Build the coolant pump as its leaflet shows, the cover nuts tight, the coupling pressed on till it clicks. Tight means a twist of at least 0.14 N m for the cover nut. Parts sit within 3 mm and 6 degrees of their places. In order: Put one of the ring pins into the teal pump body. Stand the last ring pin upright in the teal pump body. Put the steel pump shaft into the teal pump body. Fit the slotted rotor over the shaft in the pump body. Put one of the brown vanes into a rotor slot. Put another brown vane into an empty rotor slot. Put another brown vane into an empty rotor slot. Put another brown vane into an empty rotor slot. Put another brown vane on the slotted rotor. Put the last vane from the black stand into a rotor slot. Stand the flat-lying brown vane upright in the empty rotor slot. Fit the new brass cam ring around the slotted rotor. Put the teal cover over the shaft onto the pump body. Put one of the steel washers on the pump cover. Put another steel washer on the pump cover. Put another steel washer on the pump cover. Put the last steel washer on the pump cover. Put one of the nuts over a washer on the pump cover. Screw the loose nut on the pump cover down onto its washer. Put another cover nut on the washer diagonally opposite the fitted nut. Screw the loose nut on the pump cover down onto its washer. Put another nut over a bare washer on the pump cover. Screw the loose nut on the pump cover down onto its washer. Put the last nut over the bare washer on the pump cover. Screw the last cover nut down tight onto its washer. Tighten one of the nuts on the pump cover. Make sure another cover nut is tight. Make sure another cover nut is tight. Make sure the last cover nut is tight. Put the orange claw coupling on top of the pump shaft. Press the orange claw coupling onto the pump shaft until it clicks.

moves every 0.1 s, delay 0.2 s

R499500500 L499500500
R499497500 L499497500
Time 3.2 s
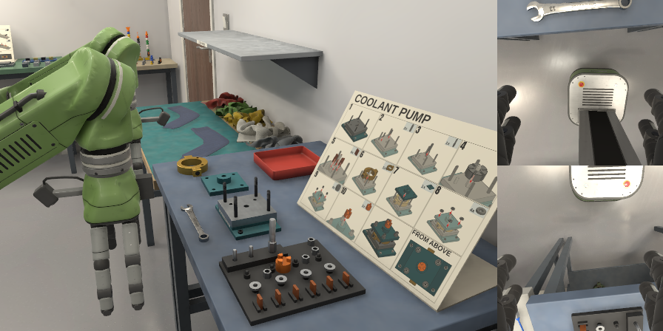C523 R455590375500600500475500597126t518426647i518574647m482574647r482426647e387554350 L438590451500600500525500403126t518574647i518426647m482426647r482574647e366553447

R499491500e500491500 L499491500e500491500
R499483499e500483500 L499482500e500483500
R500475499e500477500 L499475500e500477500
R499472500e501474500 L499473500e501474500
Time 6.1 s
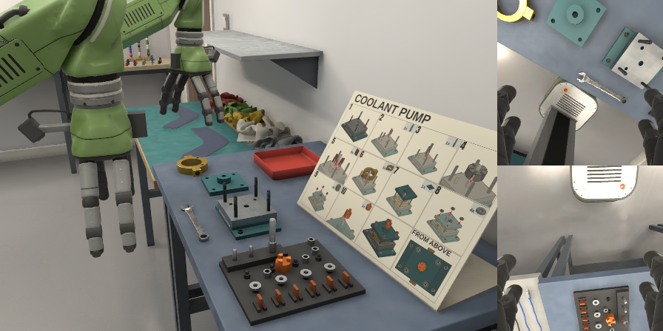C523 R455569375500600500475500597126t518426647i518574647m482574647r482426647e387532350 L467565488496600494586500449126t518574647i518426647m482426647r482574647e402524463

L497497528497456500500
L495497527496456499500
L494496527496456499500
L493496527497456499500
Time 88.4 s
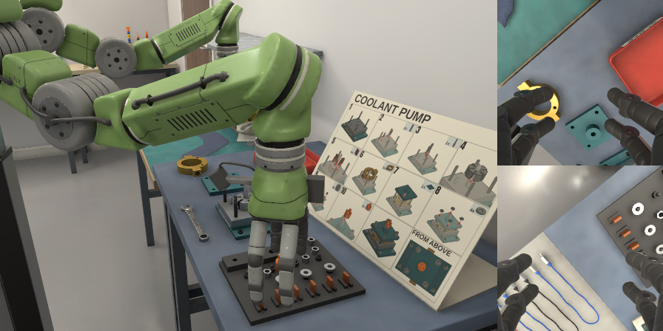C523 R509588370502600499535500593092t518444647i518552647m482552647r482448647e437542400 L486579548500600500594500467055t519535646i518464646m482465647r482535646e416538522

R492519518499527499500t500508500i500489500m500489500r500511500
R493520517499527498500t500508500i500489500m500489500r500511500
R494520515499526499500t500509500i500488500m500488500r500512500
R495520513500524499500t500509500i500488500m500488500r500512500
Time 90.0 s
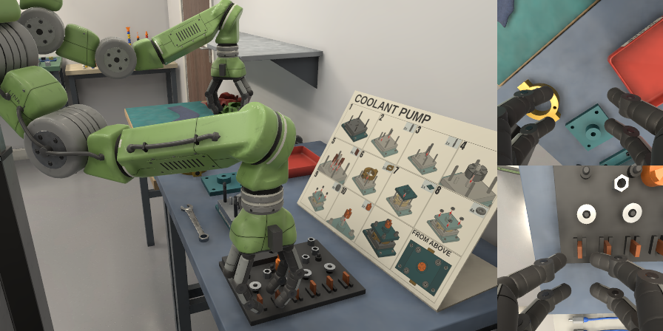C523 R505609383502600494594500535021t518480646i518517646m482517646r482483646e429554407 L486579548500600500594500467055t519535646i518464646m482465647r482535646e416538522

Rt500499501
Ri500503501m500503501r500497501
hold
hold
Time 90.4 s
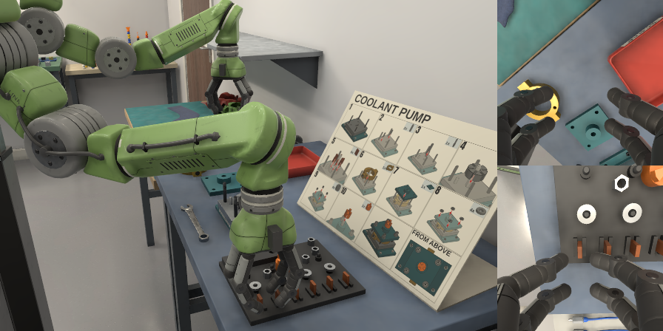C523 R505609383502600494594500535022t518481647i518519646m482519646r482481646e429554407 L486579548500600500594500467055t519535646i518464646m482465647r482535646e416538522

R499505500500502500500t500505500i500495500m500495500r500505500
R499510501500503500500i500495500m500495500r500505500
R499509501t500506500i500495500m500495500r500505500
R499505500t500506500i500495500m500495500r500505500
Rt500505500i500495500m500495500r500505500
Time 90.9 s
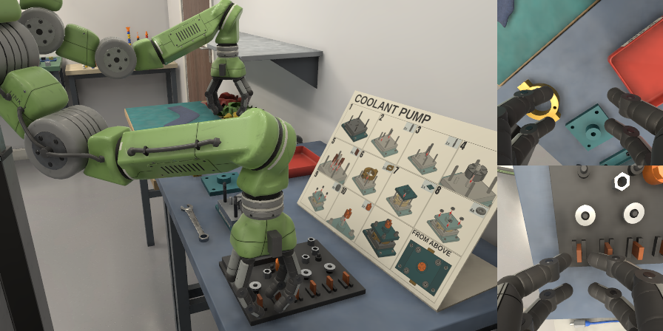C523 R505612383502600494595500532013t518486647i518515647m482515647r482485647e429554407 L486579548500600500594500467055t519535646i518464646m482465647r482535646e416538522

Rt500505500i500495500m500495500r500505500
Rt500505500i500495500m500495500r500505500
Rt500505500i500495500m500495500r500505500
Rt500500499i500499500m500495500r500505500
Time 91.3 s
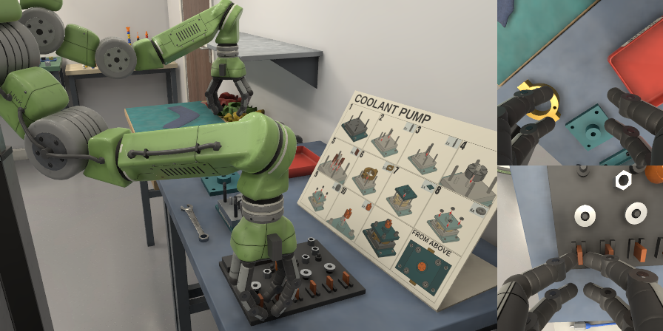C523 R505613383502600494595500532003t518491647i518510647m482509647r482490647e429554407 L486579548500600500594500467055t519535646i518464646m482465647r482535646e416538522

Rt500504498i500494497m500497498r500503498
Rt500507496i500489495m500493496r500507496
Rt500509496i500489495m500491495r500509495
R499497500
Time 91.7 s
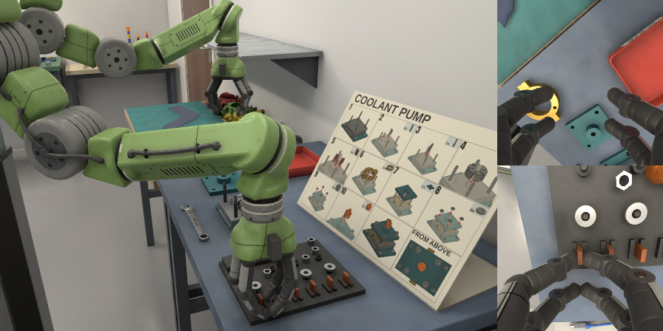C523 R505613383502600494595500532001t518492647i518509647m482506646r482494646e429554407 L486579548500600500594500467055t519535646i518464646m482465647r482535646e416538522

R499493500
R499490500
R499489500
R499492500
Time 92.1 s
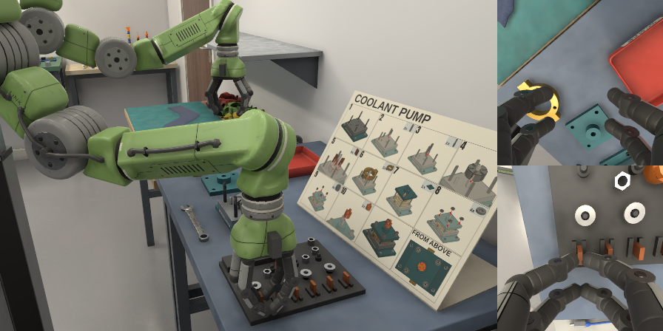C523 R505611383502600494595500533000t518493647i518509647m482506646r482494646e429554407 L486579548500600500594500467055t519535646i518464646m482465647r482535646e416538522

hold
hold
hold
R498492511500490500500
R497485523499479499500
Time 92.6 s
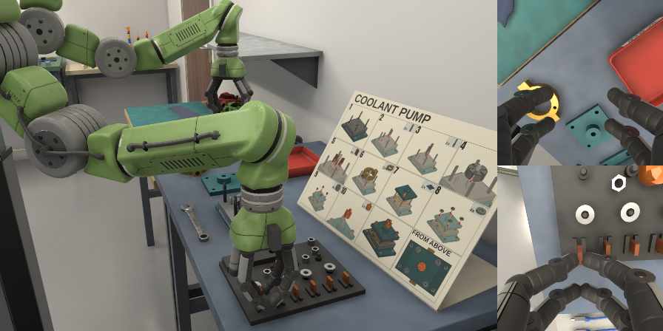C523 R504609383502600494595500532000t518493647i518509647m482506646r482494646e429554407 L486579548500600500594500467055t519535646i518464646m482465647r482535646e416538522

R495483538499470499500
R494486549499464499500
R493487556499460498500
R493487558500457498500
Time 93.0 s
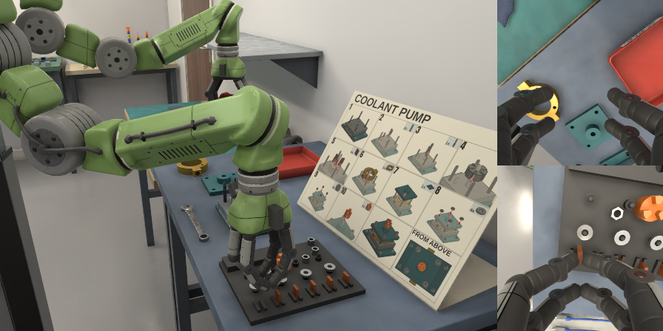C523 R504603394505600494579500561000t518493646i518509647m482506646r482494646e424553412 L486579548500600500594500467055t519535646i518464646m482465647r482535646e416538522

R493486558501457498500
R493486558501457498500
R494487558501457498500
R494487559501456499500
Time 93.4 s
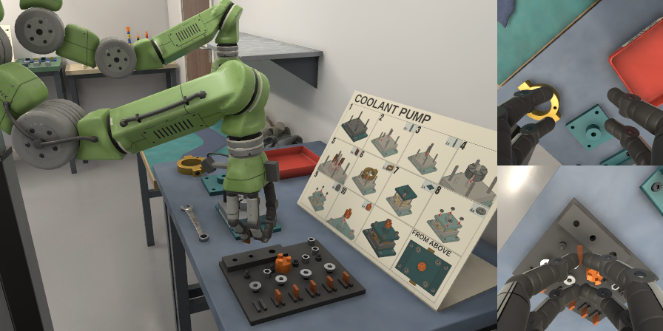C523 R501598418511599498530499595000t518493646i518509647m482506646r482494646e419553416 L486579548500600500594500467055t519535646i518464646m482465647r482535646e416538522

R494486558501457499500e504490509 Le501501500
R494487557502458499500
R494489552503461499500
R494494546503465499500
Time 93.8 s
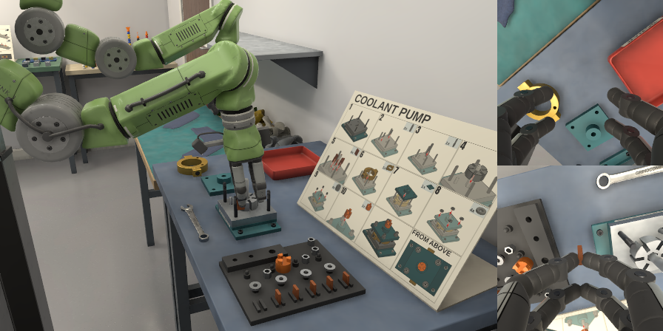C523 R499592443512599505469499595000t518493646i518509647m482506646r482494646e420549420 L486579548500600500594500467055t519535646i518464646m482465647r482535646e416538522

R496501535502472499500
R497511524502479499500
R499520512502488500500
R499524503501495500500
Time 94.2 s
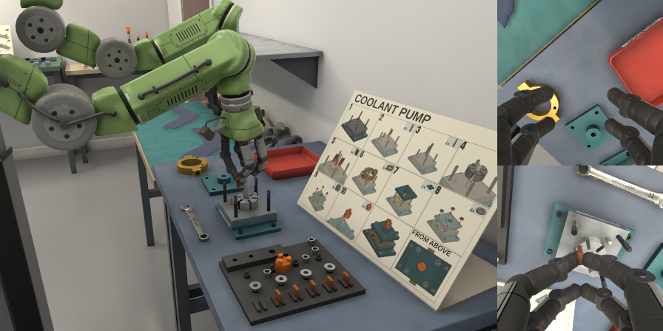C523 R497592461509599512430498571000t518493646i518509647m482506646r482494646e423549423 L486579548500600500594500467055t519535646i518464646m482465647r482535646e416538522

R499517499
hold
hold
hold
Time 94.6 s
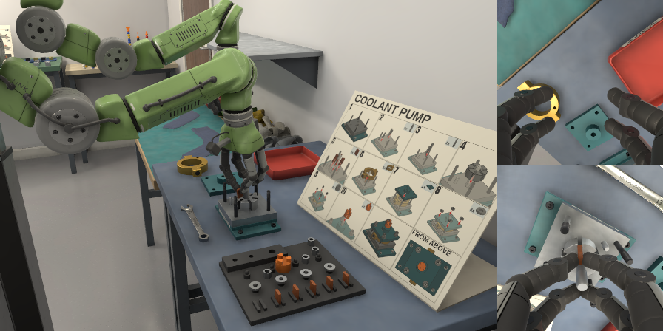C523 R497599463508599514424497565000t518493646i518509647m482506646r482494646e422550423 L486579548500600500594500467055t519535646i518464646m482465647r482535646e416538522

hold
R499500499501500499500
R499501499503500498500
R499503499
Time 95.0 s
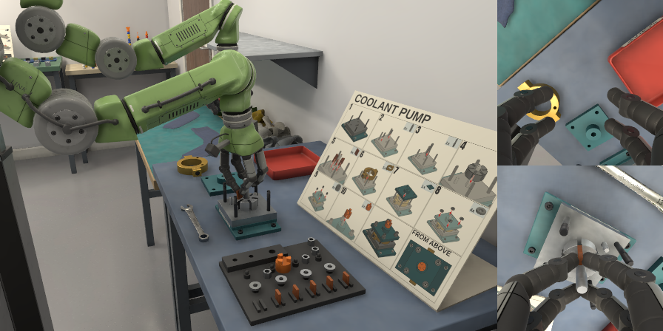C523 R497599463509599514424497565000t518493646i518509647m482506646r482494646e422551423 L486579548500600500594500467055t519535646i518464646m482465647r482535646e416538522

R499503499
R499503499
R499504500
R500505500
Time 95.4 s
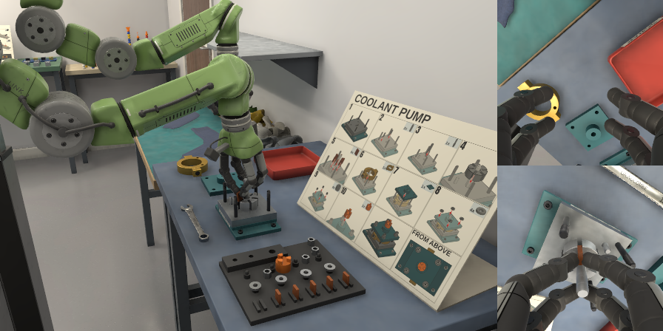C523 R497601463510598517424497565000t518493646i518509647m482506646r482494646e421552422 L486579548500600500594500467055t519535646i518464646m482465647r482535646e416538522

R500505500
R499503499
hold
hold
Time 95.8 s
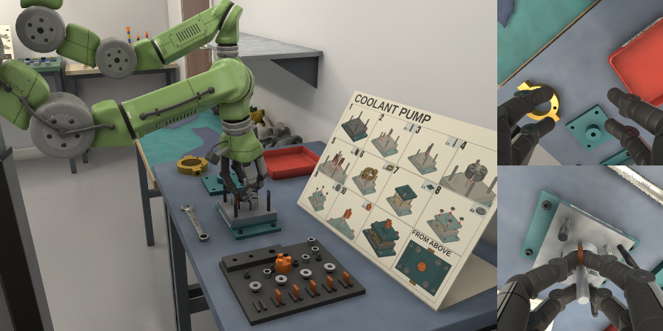C523 R497603463510598517424497565000t518493646i518509647m482506646r482494646e421552422 L486579548500600500594500467055t519535646i518464646m482465647r482535646e416538522

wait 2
Rt500505498i500491496m500494497r500506497
R499500500t500502499i500497499m500498499r500502499
Rt500499500i500501500m500501500r500499500
Rt500499500m500501500r500499500
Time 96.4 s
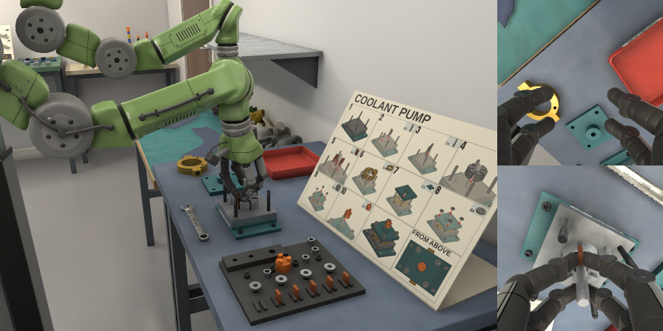C523 R497603463510598517424497565001t518492647i518509647m482506646r482494646e421552422 L486579548500600500594500467055t519535646i518464646m482465647r482535646e416538522

R499500499t500498500i500502500m500502500r500498500
Rt500497500i500502500m500502500r500498500
Rt500493500i500506500m500506500r500494500
R499498499t500488500i500509500m500510501r500490501
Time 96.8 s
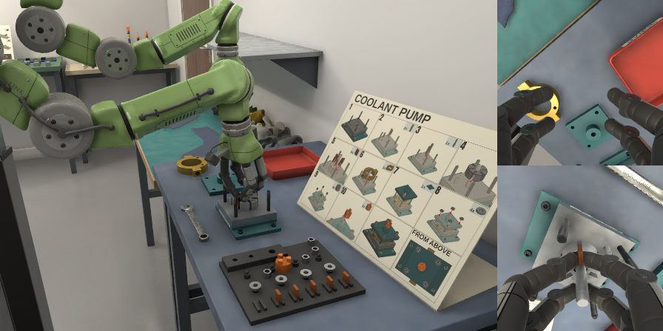C523 R497603463510598517424497565004t518491647i518511647m482508646r482492646e421552422 L486579548500600500594500467055t519535646i518464646m482465647r482535646e416538522

R499486500
R501474497500498500500t500495500i500504500m500507501r500493501
R507469486499491500500t500501500
R515473472498484501500t500502500
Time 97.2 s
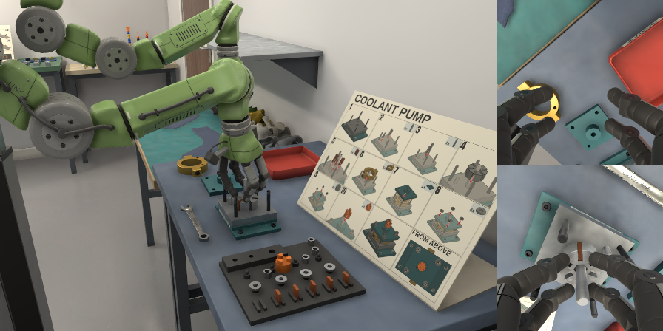C523 R497600463510598517424497565024t518480647i518519647m482517647r482483647e421551422 L486579548500600500594500467055t519535646i518464646m482465647r482535646e416538522

R525488457497478501500t500501500
R531505446497474501500
R534515441497472500500
R534517440496471500500
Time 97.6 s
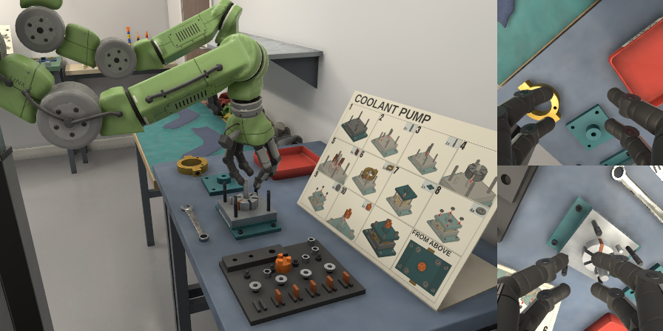C523 R505592450505599516410498544023t518481647i518520647m482519647r482481647e430546420 L486579548500600500594500467055t519535646i518464646m482465647r482535646e416538522

R533516440496471499500
R533516441496471498500
R532516443496472498500
R530516447496474498500
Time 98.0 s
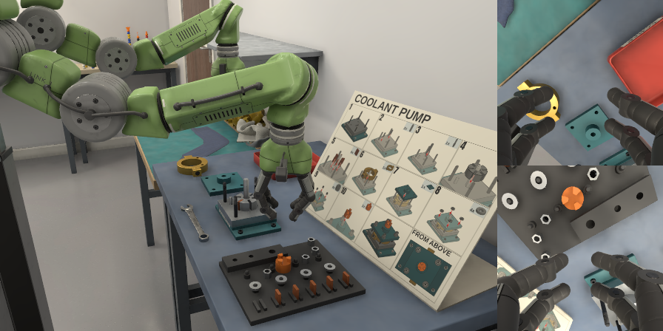C523 R519599425499599513400498505023t518481647i518520647m482519647r482481647e444541414 L486579548500600500594500467055t519535646i518464646m482465647r482535646e416538522

R523517458497479498500
R515518471498484497500
R507512486498491498500
R502504496
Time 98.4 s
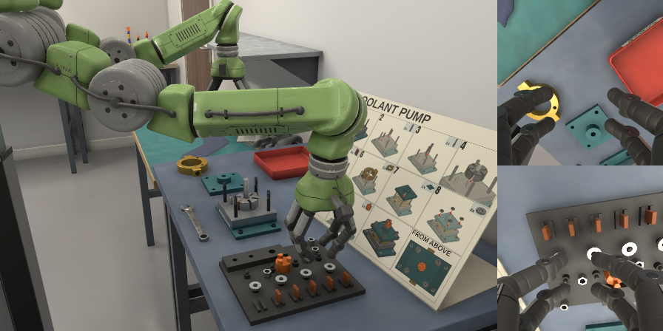C523 R530606405496600509404499471023t518481647i518520647m482519647r482481647e456536408 L486579548500600500594500467055t519535646i518464646m482465647r482535646e416538522

hold
R498500501
R499501501500500499500t500503500i500496500m500496500r500504500
R498506501t500505500i500494500m500494500r500506500
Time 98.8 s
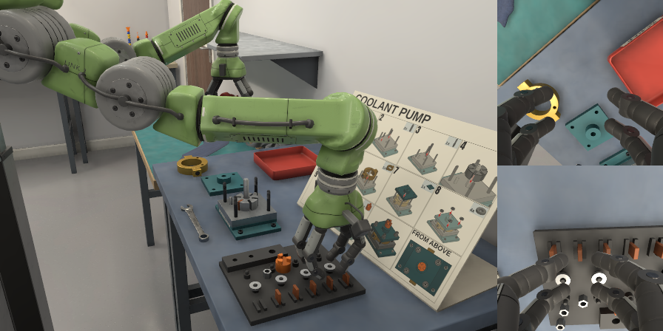C523 R531609403497600507406499466023t518481647i518520647m482519647r482481647e457536408 L486579548500600500594500467055t519535646i518464646m482465647r482535646e416538522

R498510500t500505500
R498509500t500505500i500494500m500494500r500506500
R499505500t500505500i500494500m500494500r500506500
Rt500505500i500494500m500494500r500506500
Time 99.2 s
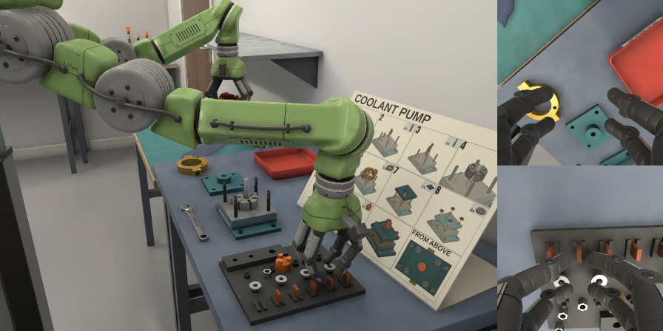C523 R531612403497600507406500466013t518486647i518514647m482514647r482486647e457537408 L486579548500600500594500467055t519535646i518464646m482465647r482535646e416538522

Rt500505500i500494499m500494499r500506499
R498499500500501500500t500505500i500494499m500494499r500506499
Rt500502499i500496498m500497498r500503498
R499499500t500505497i500491496m500493497r500507497
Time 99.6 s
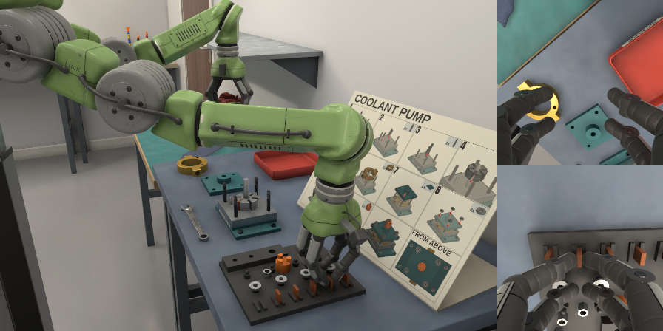C523 R531613403497600507406500466003t518491647i518509647m482508647r482492647e457537408 L486579548500600500594500467055t519535646i518464646m482465647r482535646e416538522

Rt500507496i500488494m500490495r500510495
Ri500490496m500491496r500509496
Ri500490496m500491496r500509496
R498496500
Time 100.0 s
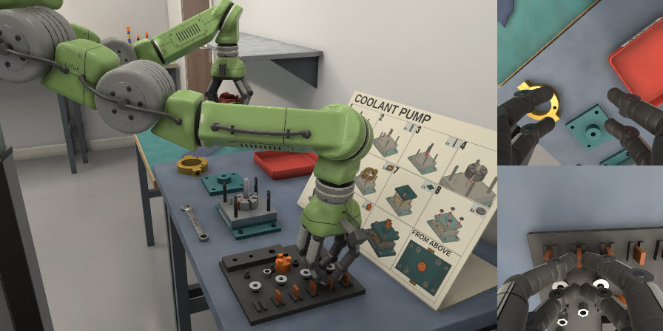C523 R531613403497600507406500467001t518491646i518508647m482506646r482494646e457537408 L486579548500600500594500467055t519535646i518464646m482465647r482535646e416538522

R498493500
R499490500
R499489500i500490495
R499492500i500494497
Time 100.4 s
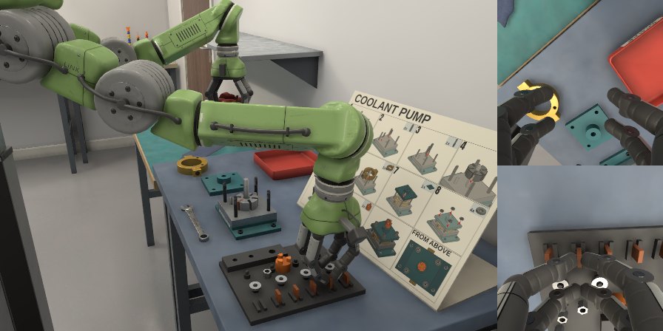C523 R531611403498600507406500467000t518494645i518504645m482506646r482494646e456536408 L486579548500600500594500467055t519535646i518464646m482465647r482535646e416538522

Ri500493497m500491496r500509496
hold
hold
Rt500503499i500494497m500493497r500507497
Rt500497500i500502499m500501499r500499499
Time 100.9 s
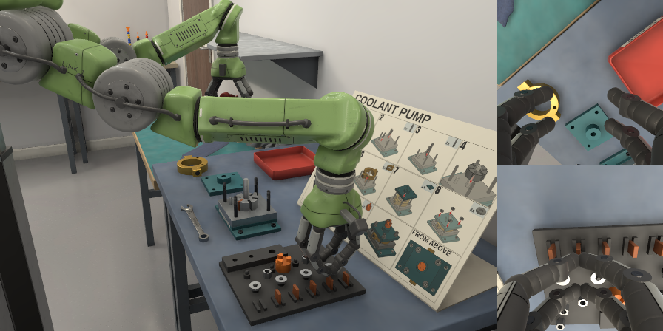C523 R531609403497600507406500467000t518493645i518505646m482506646r482494646e456536408 L486579548500600500594500467055t519535646i518464646m482465647r482535646e416538522

Rt500490501i500511501m500510501r500490501
Rt500488501i500514501m500513501r500487501
Rt500491501
hold
hold
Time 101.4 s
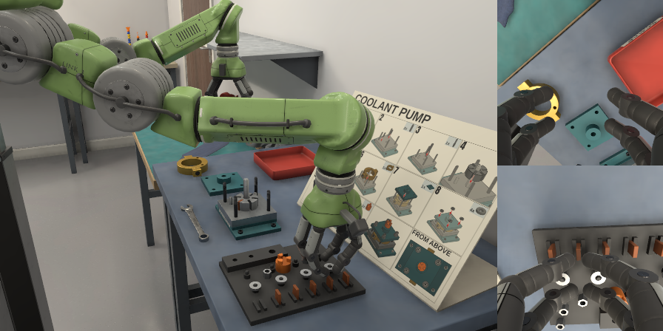C523 R531609403497600507406500467016t518483647i518515646m482515647r482485647e456536408 L486579548500600500594500467055t519535646i518464646m482465647r482535646e416538522

hold
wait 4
R499498500
hold
hold
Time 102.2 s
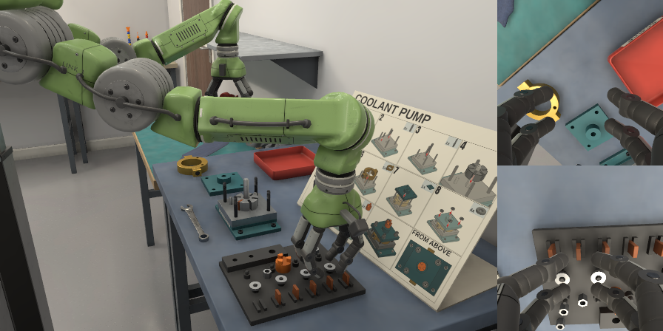C523 R531609403497600507406500467022t518481647i518519647m482519647r482481647e456536408 L486579548500600500594500467055t519535646i518464646m482465647r482535646e416538522

hold
R499506501500501500500t500505500i500495500m500494500r500506500
R499511501500502500500
R499511501t500506500i500495500m500494500r500506500
R500505500500501499500t500505500i500495500m500494500r500506500
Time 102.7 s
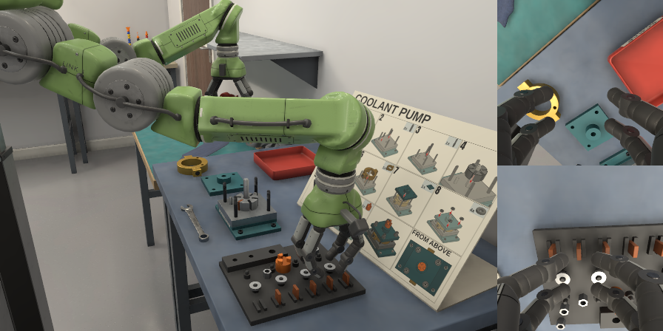C523 R531610403497600507405500468018t518483647i518518647m482517647r482483647e457536408 L486579548500600500594500467055t519535646i518464646m482465647r482535646e416538522

Rt500505500i500495500m500494500r500506500
Rt500505500i500495500m500494500r500506500
R498499500t500505500i500495500m500494500r500506500
Rt500505500i500495500m500495500r500505500
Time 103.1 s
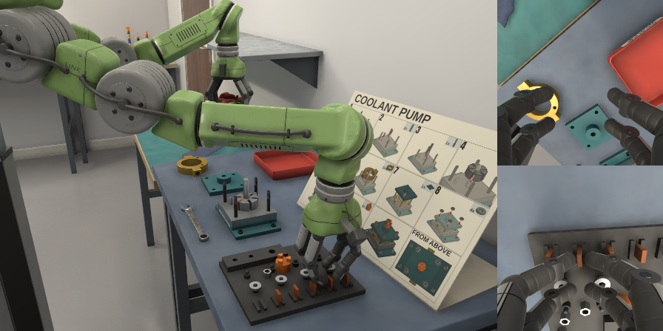C523 R531613403498600507405500469006t518490647i518512647m482510647r482490647e457537408 L486579548500600500594500467055t519535646i518464646m482465647r482535646e416538522

Rt500502498i500497498m500496498r500504498
Rt500505497i500491496m500492496r500508496
Rt500507496i500489494m500490494r500510494
Ri500490496
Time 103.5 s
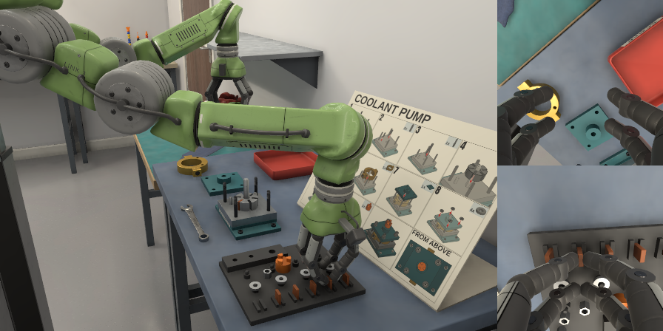C523 R531612403498600507405500469002t518492647i518510647m482507647r482493647e457537408 L486579548500600500594500467055t519535646i518464646m482465647r482535646e416538522

R499496500m500490495r500510495
R499493500
R499490500
R499489500
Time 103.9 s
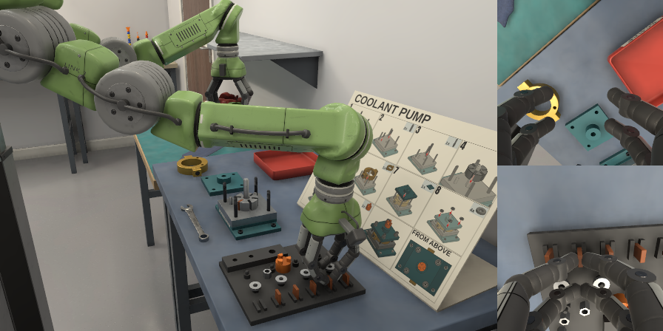C523 R531612403498600507405500469001t518492646i518509646m482506646r482494646e457537408 L486579548500600500594500467055t519535646i518464646m482465647r482535646e416538522

R499492500
R499496500
hold
hold
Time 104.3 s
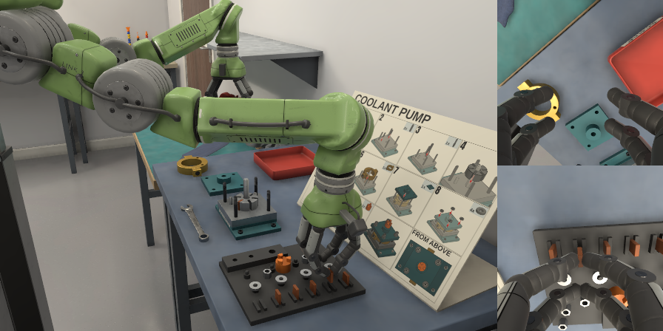C523 R531609403498600507405500469001t518492646i518509646m482506646r482494646e456536408 L486579548500600500594500467055t519535646i518464646m482465647r482535646e416538522

R494489508
R489480518501500501500
R481478532502500501500
R474483544502500501500
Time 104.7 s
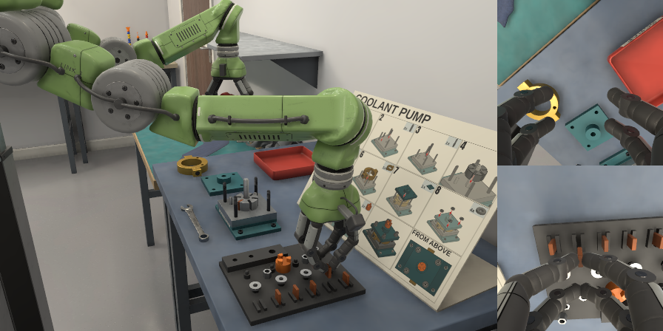C523 R530605406498600508405500469001t518492646i518509646m482506646r482494646e454537409 L486579548500600500594500467055t519535646i518464646m482465647r482535646e416538522

R469486553502499502500
R468487556502499502500
R467487557503500502500
R467488557503500502500
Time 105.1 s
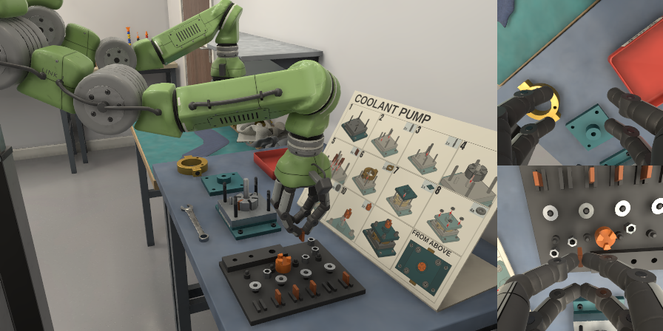C523 R518598427496599510405500468001t518492646i518509646m482506646r482494646e443540417 L486579548500600500594500467055t519535646i518464646m482465647r482535646e416538522

R467487557503500502500
R468488556503500502500
R470493552503500502500
R474500545503499502500
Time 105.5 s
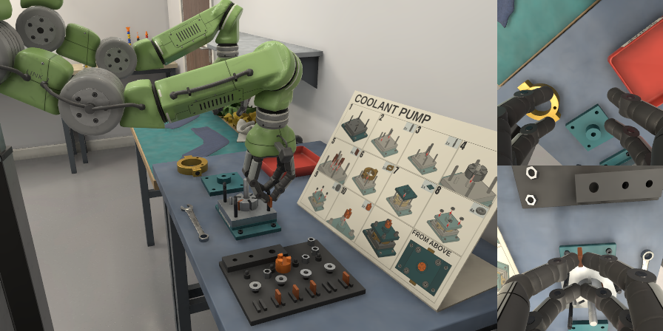C523 R505593450495599513405499469001t518492646i518509646m482506646r482494646e434542423 L486579548500600500594500467055t519535646i518464646m482465647r482535646e416538522

R484512528
R493522510501500501500
R498518500
hold
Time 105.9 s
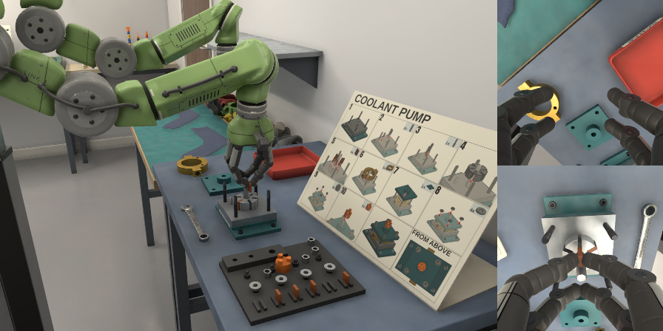C523 R498598463493599515405498468001t518492646i518509646m482506646r482494646e431545425 L486579548500600500594500467055t519535646i518464646m482465647r482535646e416538522

hold
hold
R499499500
hold
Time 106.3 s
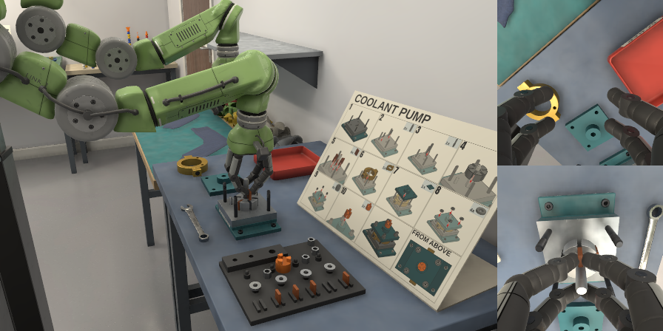C523 R498599463493599516405498468001t518492646i518509646m482506646r482494646e431545425 L486579548500600500594500467055t519535646i518464646m482465647r482535646e416538522

hold
R500501498501500499500
R499503498501501499500
R499503498
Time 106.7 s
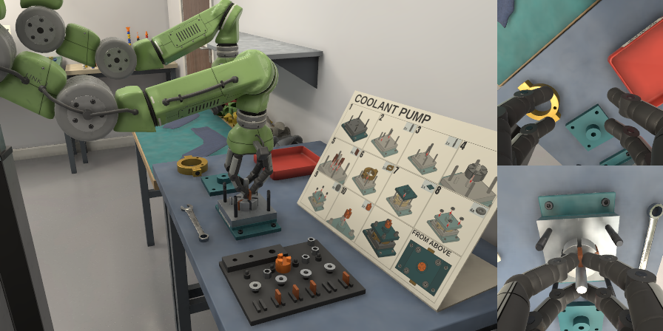C523 R498600463493599516405499468001t518492646i518509646m482506646r482494646e431546425 L486579548500600500594500467055t519535646i518464646m482465647r482535646e416538522

R499503499
R499504500
R499505500
R499505500
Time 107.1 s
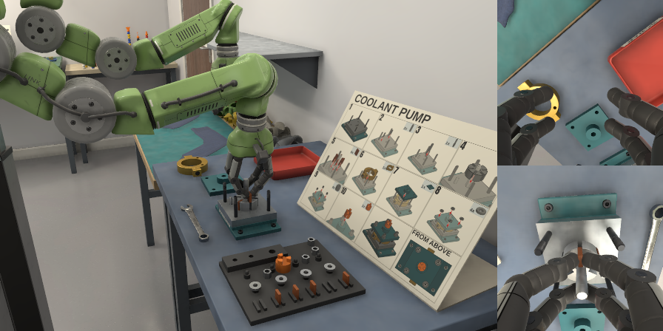C523 R498601463494598516405499469001t518492646i518509646m482506646r482494646e430546425 L486579548500600500594500467055t519535646i518464646m482465647r482535646e416538522

R499504500
hold
hold
hold
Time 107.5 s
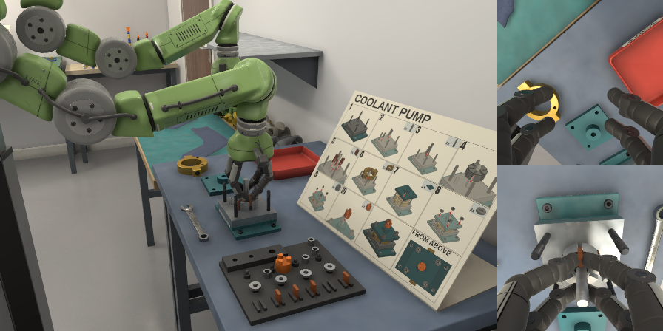C523 R498603463494598516405499469001t518492646i518509646m482506646r482494646e430547425 L486579548500600500594500467055t519535646i518464646m482465647r482535646e416538522

hold
R499500499t500505498i500493497m500493497r500507497
Rt500502499i500497499m500497499r500503499
R499500499t500499500i500501500m500501500r500499500
Ri500501500m500501500r500499500
Rt500498500i500502500m500502500r500498500
Rt500498500i500503500m500502500r500498500
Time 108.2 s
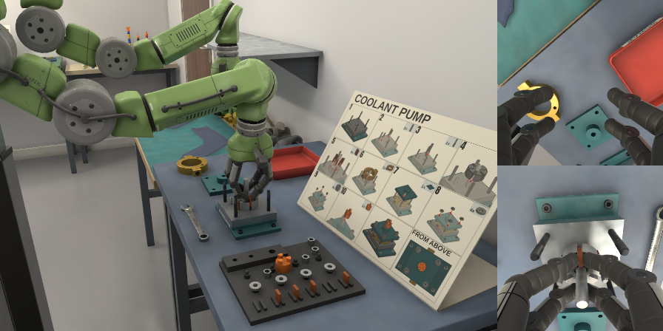C523 R498603463494598516405499469003t518491647i518510647m482507647r482493647e430547425 L486579548500600500594500467055t519535646i518464646m482465647r482535646e416538522

Rt500494500i500506500m500507500r500493500
R499499499t500494500i500507500m500507500r500493500
R499492499i500504500m500506500r500494500
R499485500i500501500
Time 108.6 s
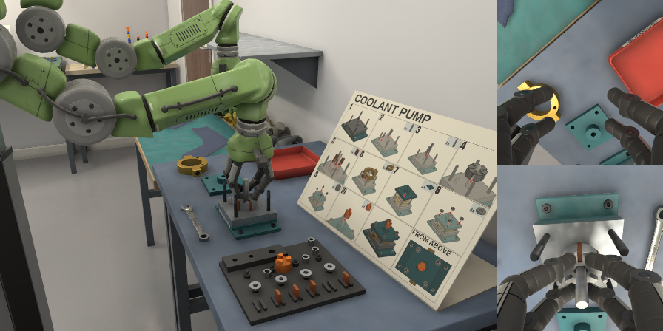C523 R498603463494598516405499469013t518486647i518515646m482512646r482488646e430547425 L486579548500600500594500467055t519535646i518464646m482465647r482535646e416538522

R499488500m500502500r500498500
hold
hold
hold
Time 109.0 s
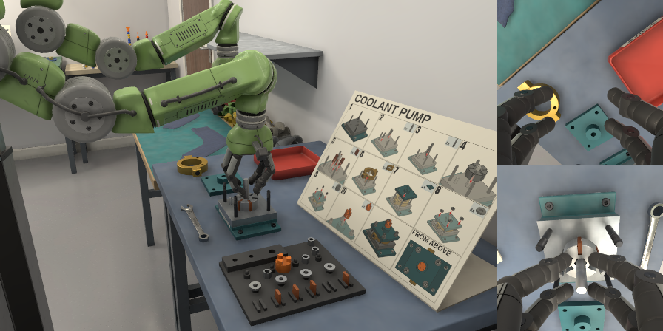C523 R498599463494598516405499469016t518484647i518516646m482516647r482484646e430546425 L486579548500600500594500467055t519535646i518464646m482465647r482535646e416538522

R500490493t500497500i500503500m500503500r500497500
R502483485499499499500
R504485471498499499500t500497500m500503500r500497500
R505494457
R507502446498500500500
